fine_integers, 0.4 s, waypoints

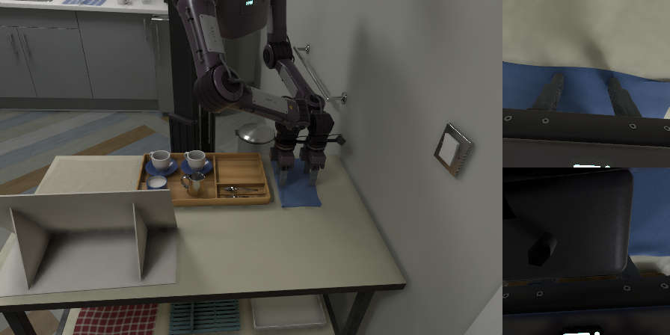R 329 -85 19, 0 0 -100, 61 -79 0, 60. L 410 -21 17, 0 0 -100, 61 -79 0, 60. Base. Camera 701 -1008 758, -38 72 -58, 86 51 7
32890,-8462,1876,-29750,-10093,81,5990,40998,-2124,1692,29733,10130,10,5990,0,0,0

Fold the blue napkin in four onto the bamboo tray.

32919,-8412,1431,-29755,-10088,73,5991,41001,-2169,1277,29734,10126,10,5990,1,1,5
